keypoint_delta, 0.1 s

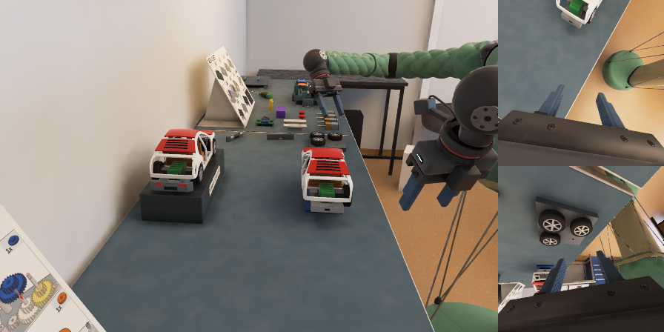R 294 378 1428, 25 74 -62, 90 5 44, 57. L 292 311 620, -8 90 43, 98 0 20, 60. Camera 1336, 0 38 93, 100 -1 0

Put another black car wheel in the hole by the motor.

R495512520506498497508492494 L500500500500501499500500499
